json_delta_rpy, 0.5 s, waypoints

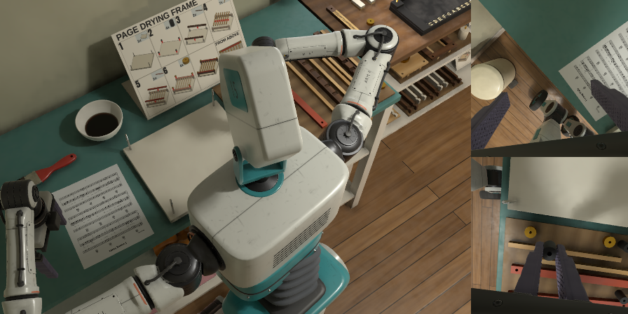R 366 -288 141, 1 -1 -100, 99 -12 1, 20. L 353 406 213, 0 0 -100, 77 -64 0, 128. Base. Camera -356 416 1438, 42 -35 -84, -66 -75 -2

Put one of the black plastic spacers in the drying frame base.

{"right": {"position": {"x": -72.1, "y": 69.0, "z": 0.2}, "rotation": {"roll": 0.5, "pitch": 0.4, "yaw": 0.1}, "grip": 0.08}, "left": {"position": {"x": 0.3, "y": -0.1, "z": 0.5}}}
